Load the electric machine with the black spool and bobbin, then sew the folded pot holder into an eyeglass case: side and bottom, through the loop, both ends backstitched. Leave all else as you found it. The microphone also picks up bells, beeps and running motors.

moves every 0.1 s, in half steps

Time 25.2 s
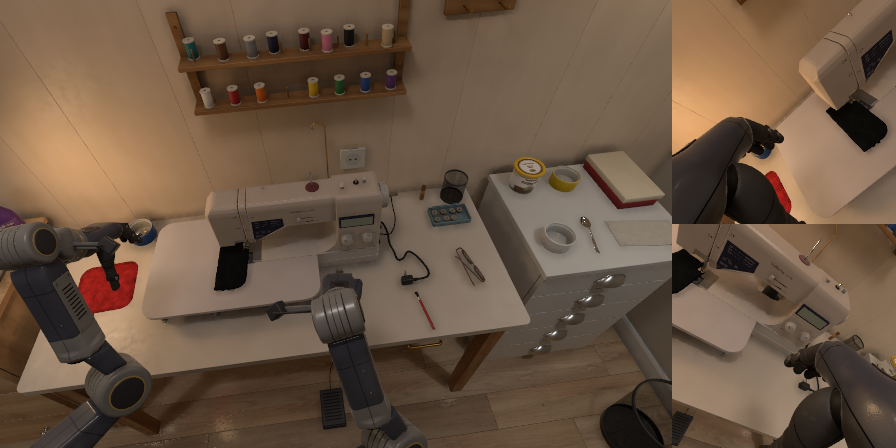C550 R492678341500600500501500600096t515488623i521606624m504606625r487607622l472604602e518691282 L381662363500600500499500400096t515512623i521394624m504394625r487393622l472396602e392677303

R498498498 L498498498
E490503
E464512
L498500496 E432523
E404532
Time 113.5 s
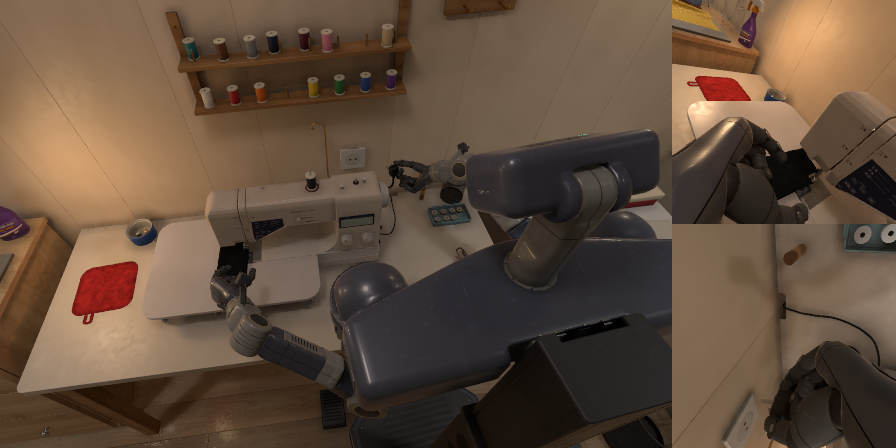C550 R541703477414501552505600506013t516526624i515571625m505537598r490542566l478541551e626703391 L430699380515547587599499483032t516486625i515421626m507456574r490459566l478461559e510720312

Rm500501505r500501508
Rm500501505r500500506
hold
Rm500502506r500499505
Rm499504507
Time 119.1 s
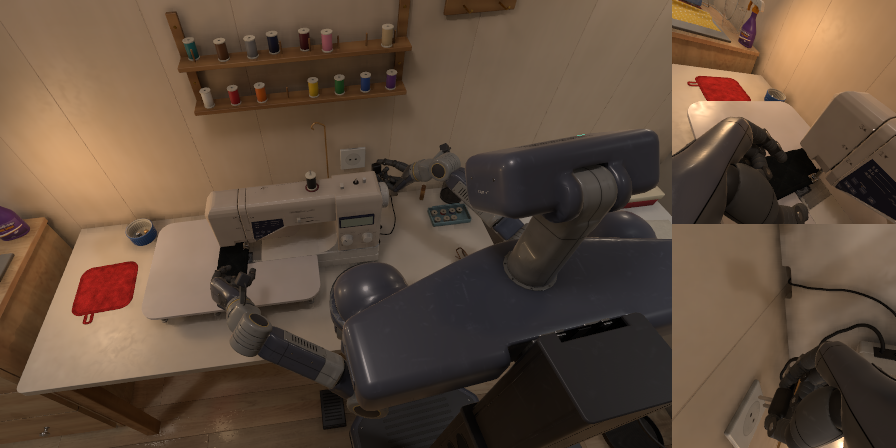C550 R528704480416500555502600504011t516528624i516573625m506533591r490566618l478542551e618701396 L430699380515547587599499483032t516486625i515421626m507456574r490459566l478461559e510720312

R459498508499504504500
R464500507499504504500
R471500504500504502500
R477498501e473498502
R488498499
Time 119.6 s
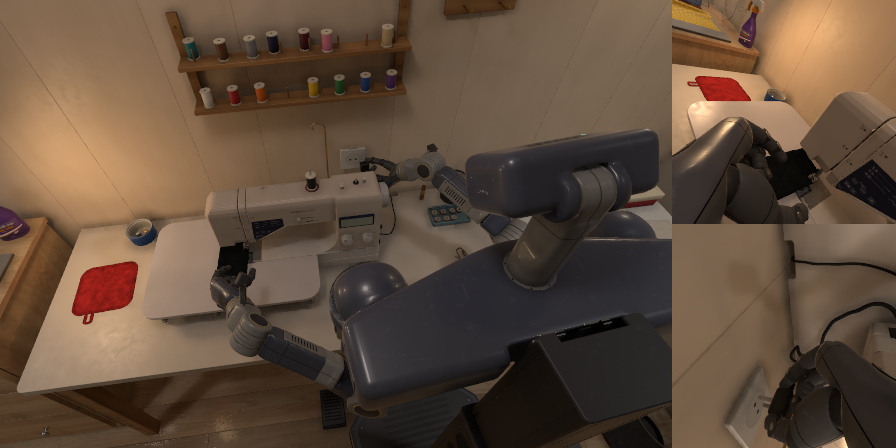C550 R518704482418499557501600503011t516528624i516573625m506533591r490566618l478542551e611698398 L430699380515547587599499483032t516486625i515421626m507456574r490459566l478461559e510720312

hold
hold
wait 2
R500498500
R496498499500502502500
R492498500e486500499
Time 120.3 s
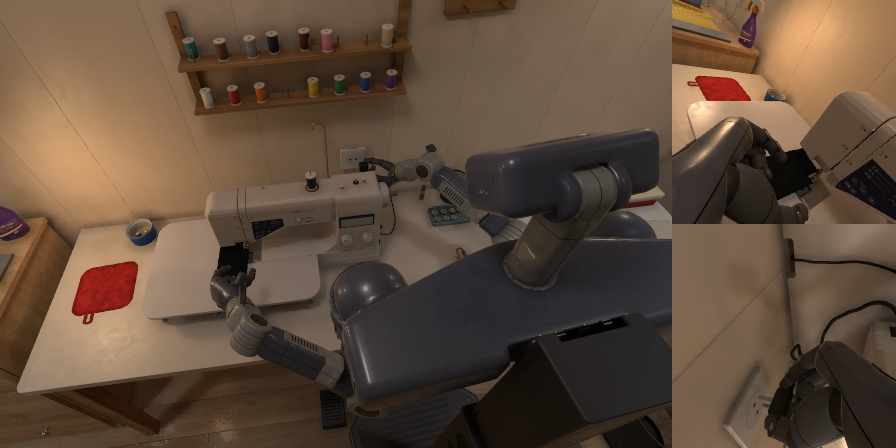C550 R517704482418499558500600503011t516528624i516573625m506533591r490566618l478542551e610699398 L430699380515547587599499483032t516486625i515421626m507456574r490459566l478461559e510720312

R489498502500502500500e480502498
R488498499e480502500
R490498500500502500500e484500499
R490498500e484500499
R490498500500502502500e484500499
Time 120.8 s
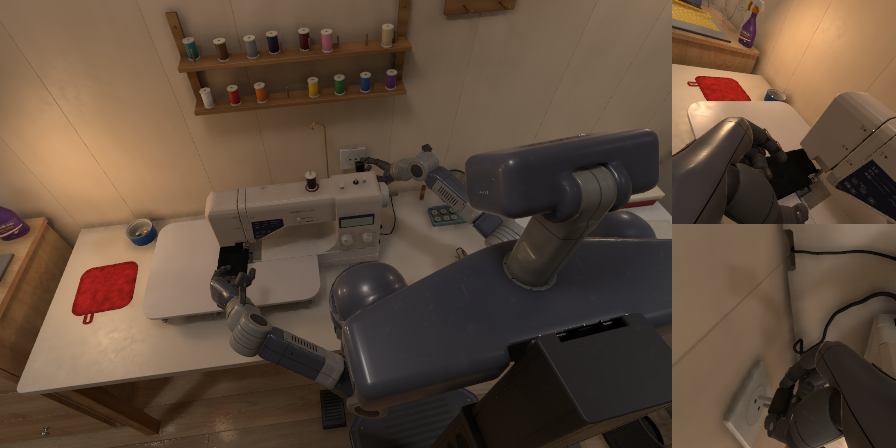C550 R514704482419499559500600502011t516528624i516573625m506533591r490566618l478542551e605699398 L430699380515547587599499483032t516486625i515421626m507456574r490459566l478461559e510720312

R492498500e484500497
R492498500502502500500e482500496
R490498500e482500498
R490498500500502500500e484500499
R492498500e488500499
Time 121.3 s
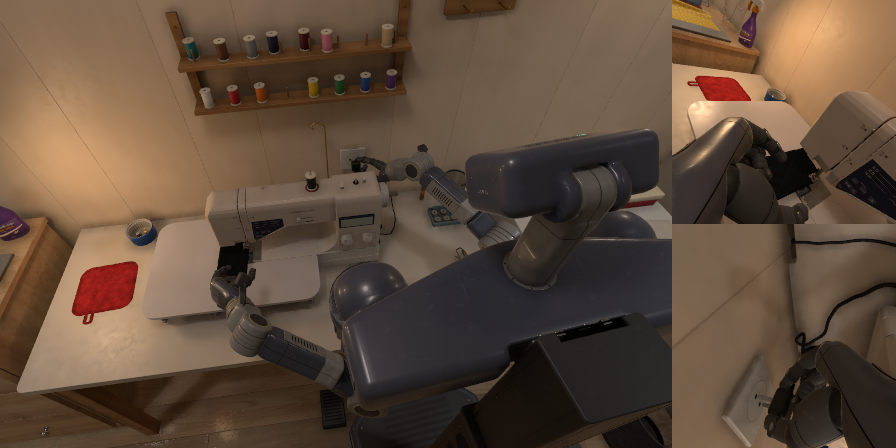C550 R511704483420499560500600502011t517528624i516573625m506533591r490567619l478542551e600699397 L430700380515547587599499483032t516486625i515421626m507456574r490459566l478461559e510720312

hold
R502498498
hold
Rr498493499
Rm500503507r498490499
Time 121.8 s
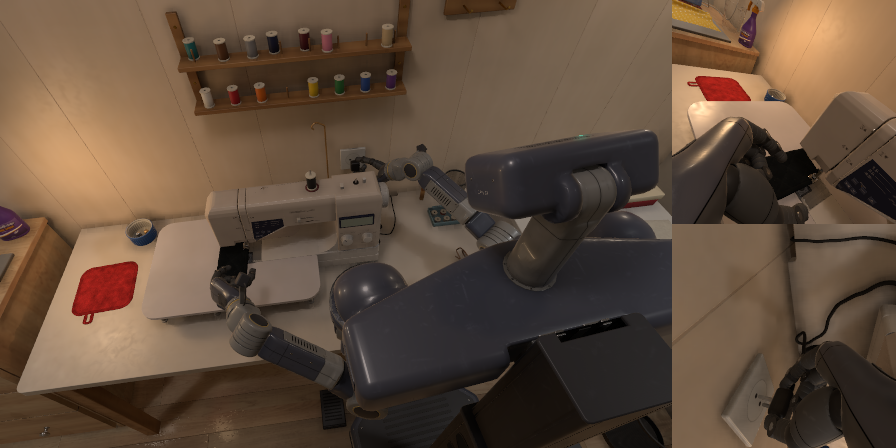C550 R510704483420499560500600502011t517527624i516573625m506533591r489566619l478542551e600699397 L430699380515547587599499483032t516486625i515421626m507456574r490459566l478461559e510721311

Rr498490499
Rm500502507r500492499
Rm500501506r500498500
Rm500501505r502505501
Rt499516495r503510501
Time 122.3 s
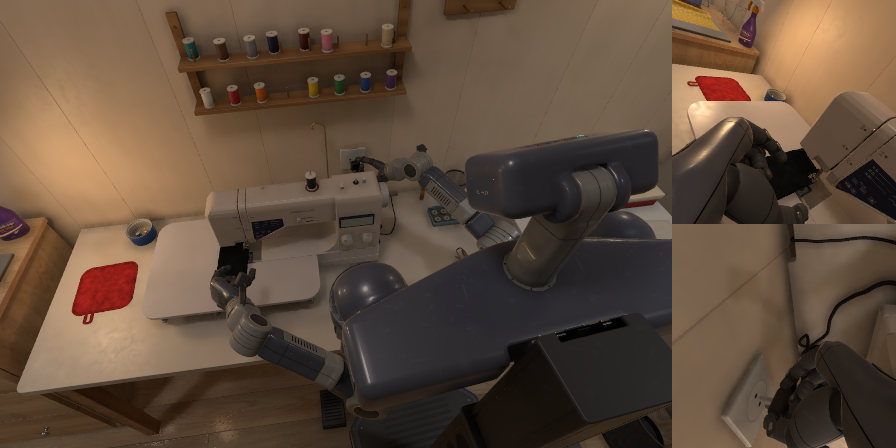C550 R510704483420499560500600502012t517527624i515573625m506536602r488556618l478542551e600699397 L430699380515547587599499483032t516486625i515421626m507456574r490459566l478461559e510721311

hold
Rr499504501
Rr498504502
Rr496505503
Rr497506503
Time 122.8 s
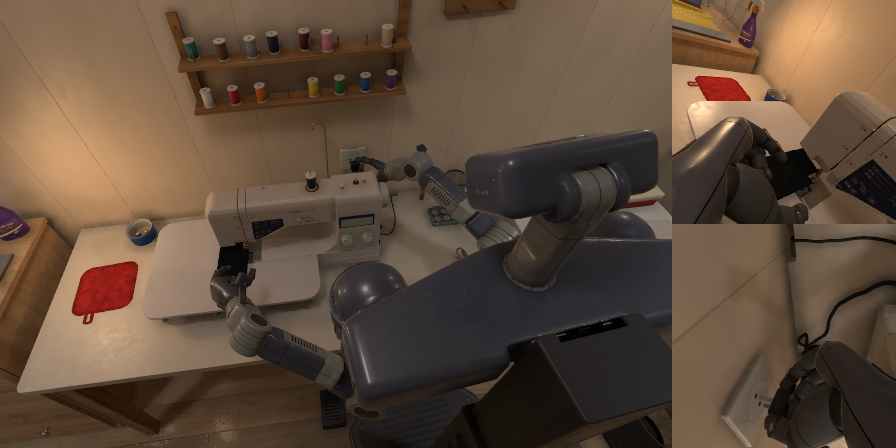C550 R510704483420499560500600502012t516527624i516573625m506536603r488563619l478542551e600699397 L430699380515547587599499483032t516486625i515421626m507456574r490459566l478461559e510721311

hold
Rt501516495m499501501r501503501
Rr504500499
R502498500
R502498502e487502495
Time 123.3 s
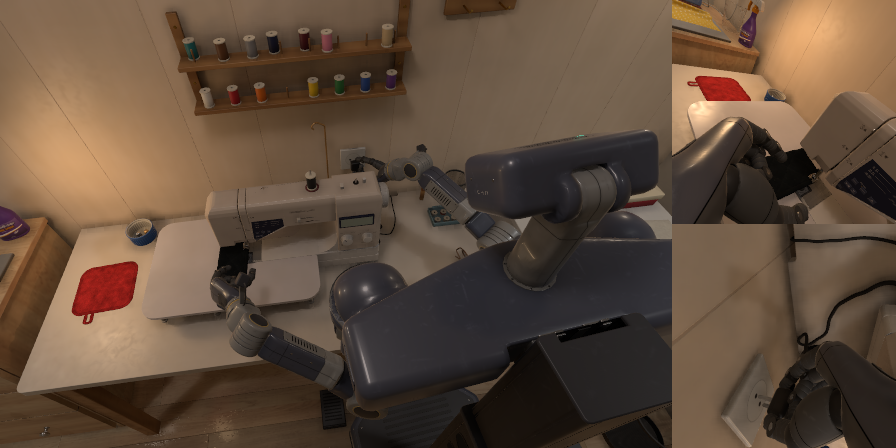C550 R510704483420499560500600502013t518527624i516573625m505537603r489565619l478542551e600699397 L430699380515547587599499483032t516486625i515421626m507456574r490459566l478461559e510721311

R500498502m501500500r500496499e483502492
R500500502r499494499e489500496
Rm501500499r499493498
R502498502r499494499
R501498504r499499500
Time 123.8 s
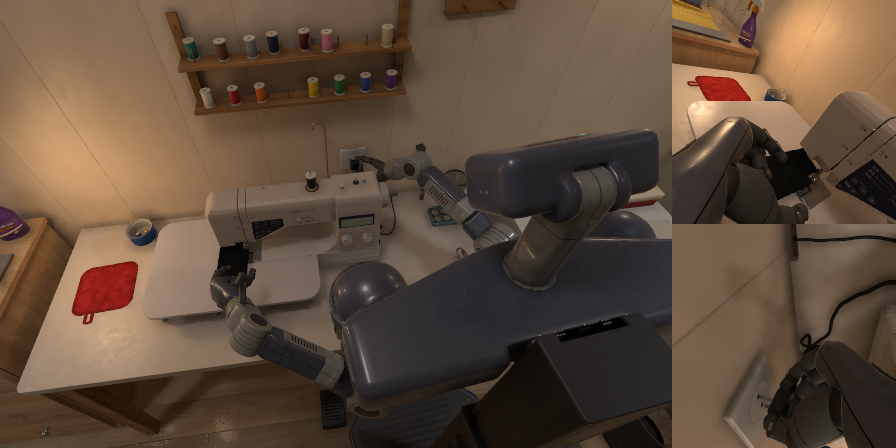C550 R510704484420499560500600502013t517527624i515573624m506536602r488558617l478542551e597699396 L430699380515547587599499483032t516486625i515421626m507456574r490459566l478461559e510720312

R501498504m500500501r500504502
R501498506
R500498508r501505501
R502496511m499500501r502509502
Rr503512502
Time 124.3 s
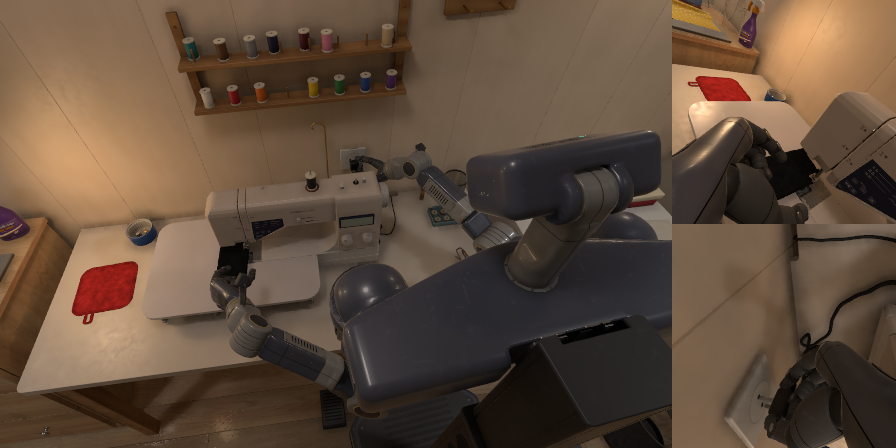C550 R510704484420500560501600501013t516527624i516573624m506536603r489560617l478542551e597699396 L430699379515547587599499483032t516486625i515421626m507456574r490459566l478461559e510720312

R502500500m499501501r503513503
R502498500r502514504
Rm499500500r499510503
Ri500487497m500500499r497506503
hold
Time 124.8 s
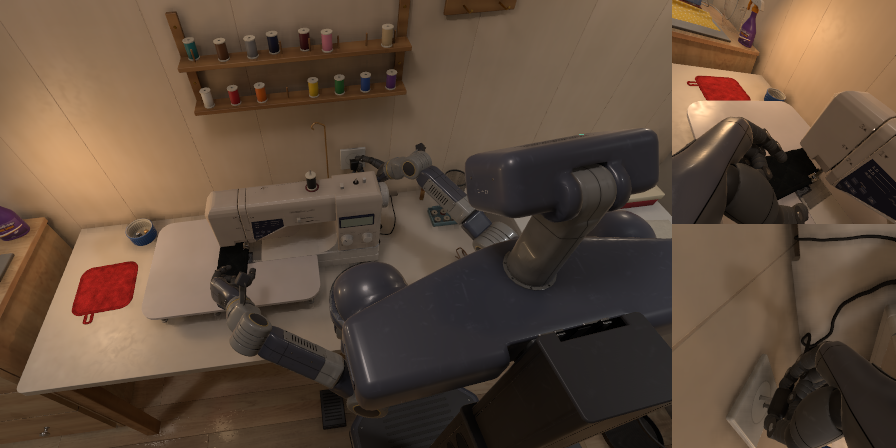C550 R510704484420499560500600502013t517527624i517573625m505537603r490570620l478542551e597699396 L430700380515547587599499483032t516486625i515421626m507456574r490459566l478461559e510720312

Rm501500500r499491498
R500500498m501501502
Rm501501503
Rm501502503r501493497
Rt499516495m500502503r502489496
